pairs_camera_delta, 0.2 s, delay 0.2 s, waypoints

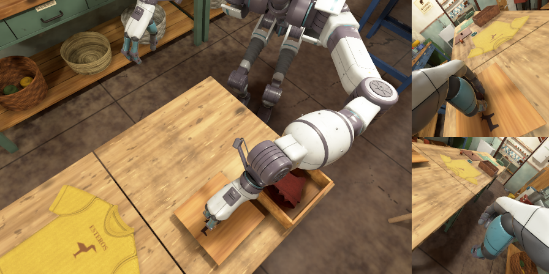R -221 -306 966, -3 50 87, -63 66 -40, 60, tips 21 18 153, 30 98 155, 6 98 154. L 41 224 801, -5 51 86, 75 -55 37, 18, tips 22 -38 153, 30 -75 154, 6 -77 155. Camera 855, 4 -50 -87

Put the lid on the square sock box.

R: position x=+1 y=+0 z=+0 grip=+1 thumb thumb_x=+0 thumb_y=-1 thumb_z=+0 index index_x=+0 index_y=-1 index_z=+0 middle middle_x=+0 middle_y=-1 middle_z=+0 | L: position x=+1 y=-22 z=-35 rotation rx=-0.5 ry=+0.0 rz=+0.1 grip=-14 thumb thumb_x=+1 thumb_y=-18 thumb_z=-5 index index_x=-1 index_y=+10 index_z=-4 middle middle_x=+1 middle_y=+6 middle_z=-2
